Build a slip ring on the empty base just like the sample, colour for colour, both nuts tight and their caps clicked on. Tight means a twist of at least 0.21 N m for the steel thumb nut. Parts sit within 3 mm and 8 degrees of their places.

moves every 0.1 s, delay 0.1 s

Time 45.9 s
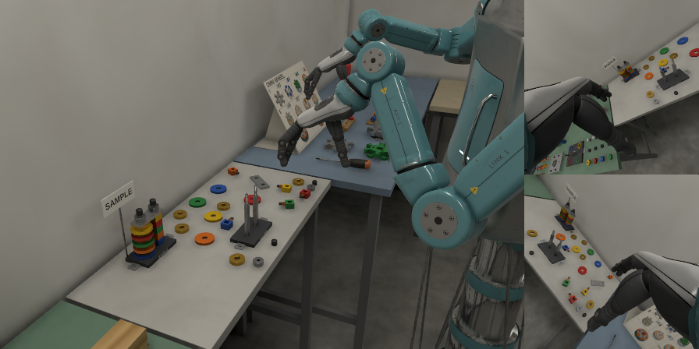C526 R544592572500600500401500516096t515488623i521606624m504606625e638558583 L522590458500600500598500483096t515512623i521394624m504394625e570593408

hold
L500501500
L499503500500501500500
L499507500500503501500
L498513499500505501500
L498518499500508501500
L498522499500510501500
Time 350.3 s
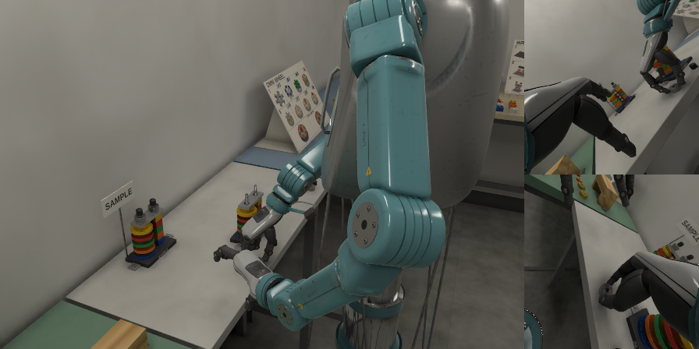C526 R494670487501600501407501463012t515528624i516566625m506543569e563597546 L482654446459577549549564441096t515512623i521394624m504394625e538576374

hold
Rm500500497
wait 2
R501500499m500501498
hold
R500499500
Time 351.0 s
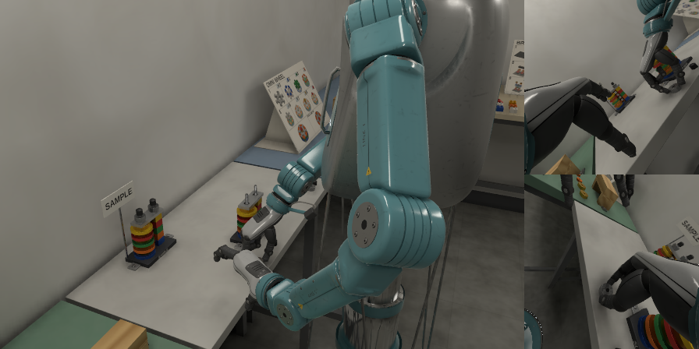C526 R494670486501600501407501463013t515528624i515566625m506544564e563597546 L482654446459577549549564441096t515512623i521394624m504394625e538576374

R500498501
R500497501
R500495500
R500491499
R499487499
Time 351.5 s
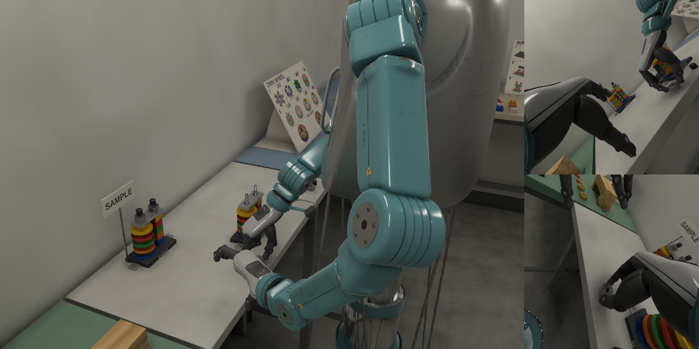C526 R494669486501600501407501463013t515528624i515566625m506544563e563597546 L482654446459577549549564441096t515512623i521394624m504394625e538576374

R500484501
R499481502
R499478503
R497474505e497498512
R495471508
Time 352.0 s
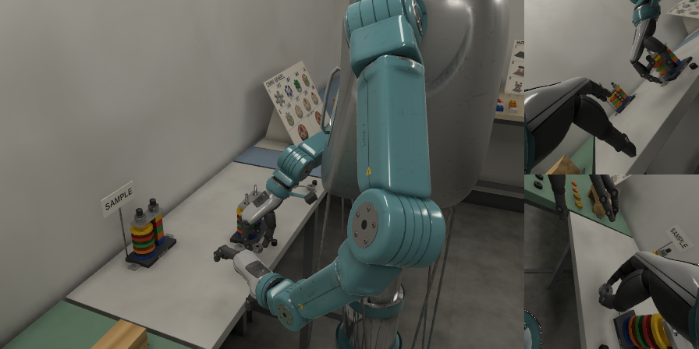C526 R493659487501600500407501463013t515528624i515566625m506544563e564597549 L482654446459577549549564441096t515512623i521394624m504394625e538576374

R493469510
R492469512
R493469513
R493469513500501500500
R494469514
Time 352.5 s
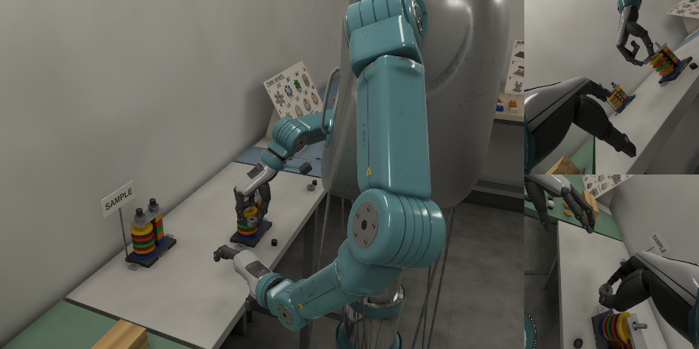C526 R490643493501600500407501463013t515528624i515566625m506544563e561596556 L482654446459577549549564441096t515512623i521394624m504394625e538576374

R494475518e494494518
R496483523500500500500
R497492525
R498498524
R498501522
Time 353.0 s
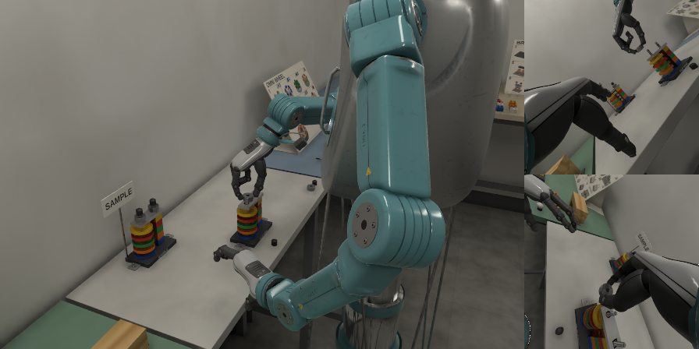C526 R488633504500600500407500464013t515528624i515566625m506544563e560593565 L482654446459577549549564441096t515512623i521394624m504394625e538576374

R498501521
R498501519
R499501516
R499502512
R500503509
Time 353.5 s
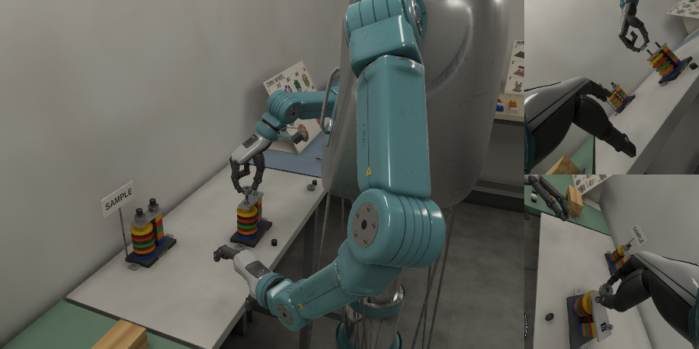C526 R487634513500600500407500464013t515528624i515566625m506544563e562591572 L482654446459577549549564441096t515512623i521394624m504394625e538576373

R499504506
R499504503
hold
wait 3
R500501500
hold
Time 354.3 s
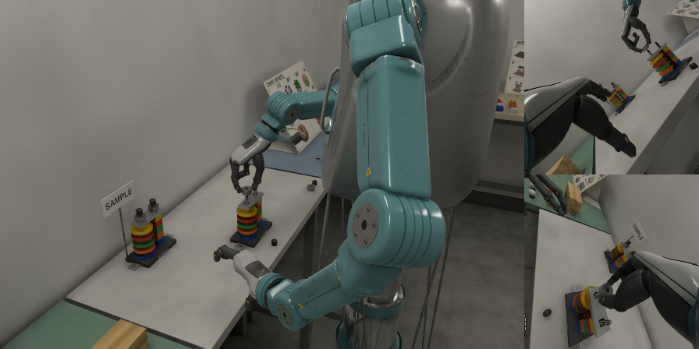C526 R486635516500600500407500464013t515528624i515566625m506544563e563590574 L482654446459577549549564441096t515512623i521394624m504394625e538576373

R500501500
R500501500
hold
R500501501
R499501501
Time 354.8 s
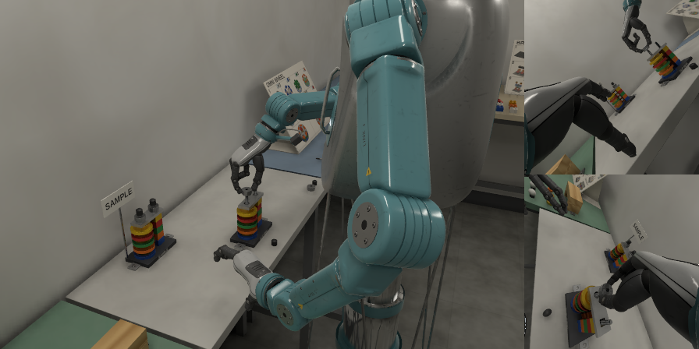C526 R486636516500600500407500464013t515528624i515566625m506544563e563590574 L482654446459577549549564441096t515512623i521394624m504394625e538576373

R500502501
hold
R501501500
R500501500
hold
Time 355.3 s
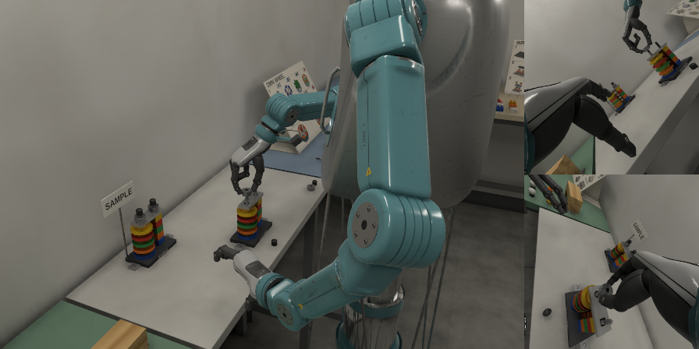C526 R486637516500600500407500464013t515528624i515566625m506544563e563590574 L482654446459577549549564441096t515512623i521394624m504394625e538576373

R500501500
R500501500
R500501500
R500501500
R500501501
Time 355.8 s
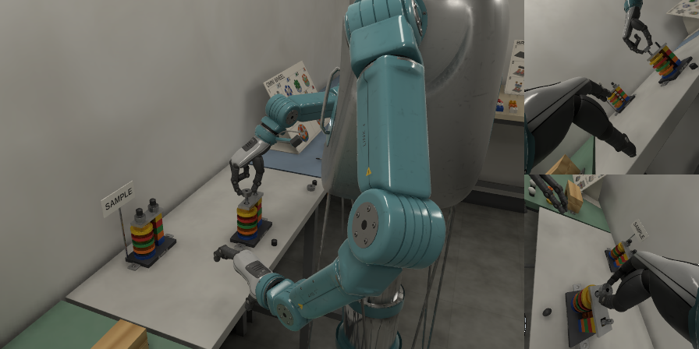C526 R486637516500600500407500464013t515528624i515566625m506544563e563590574 L482654446459577549549564441096t515512623i521394624m504394625e538576373

R500501501
R500501500
hold
R500501500
hold
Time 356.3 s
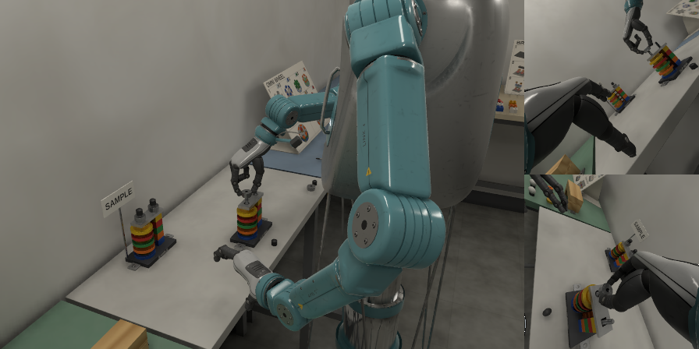C526 R486638516500600500407500464013t515528624i515566625m506544563e563590574 L482654446459577549549564441096t515512623i521394624m504394625e538576373

hold
hold
R501501500
hold
R500502499
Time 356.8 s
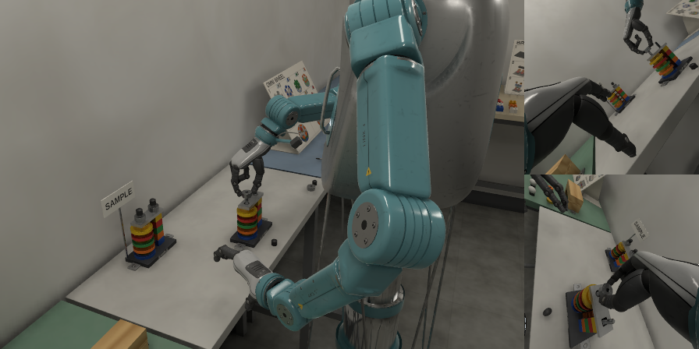C526 R486638516500600500407500464013t515528624i515566625m506544563e563590574 L482654446459577549549564441096t515512623i521394624m504394625e538576373

R500502499
R500502500
R500501500
R500502500
hold
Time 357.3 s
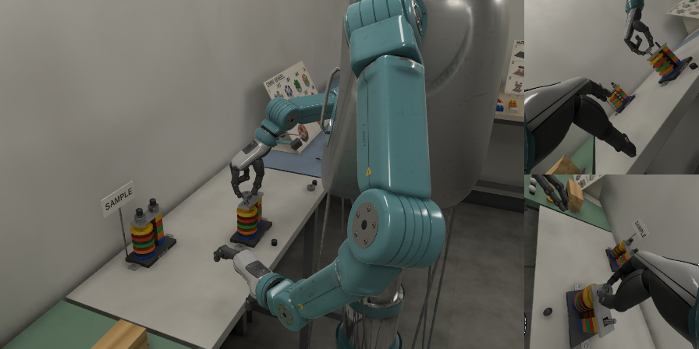C526 R486639516500600500407500464013t515528624i515566625m506544563e563590573 L482654446459577549549564441096t515512623i521394624m504394625e538576373

R500501500
R500501499
hold
R500501500
R500502500
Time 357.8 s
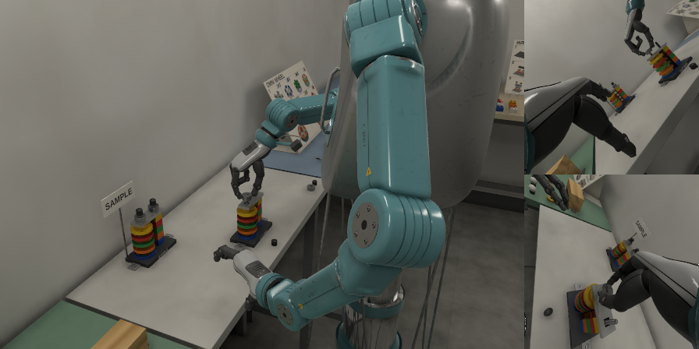C526 R486640516500600500407500464013t515528624i515566625m506544563e564591573 L482654446459577549549564441096t515512623i521394624m504394625e538576373

R500502500
R500501500
R500501501
hold
R500501501
